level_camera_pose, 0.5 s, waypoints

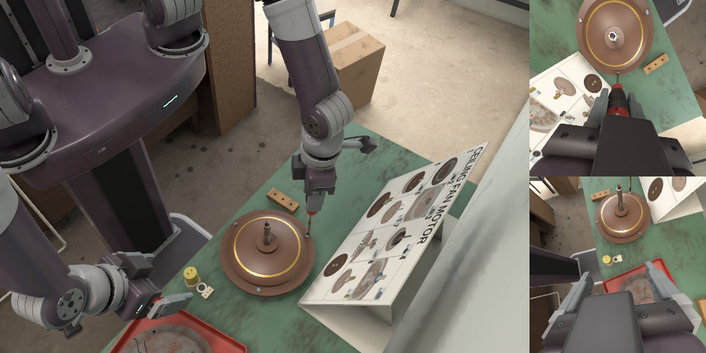R -173 660 272, 39 82 42, 73 0 -68, 94. L 94 661 446, 0 100 0, -6 0 100, 34. Base. Camera 865, 0 80 60, 100 0 0
R457665318539582542573500432094 L523665362500600500494500600034 B500500500

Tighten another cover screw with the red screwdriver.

L523665361500600500436500576023
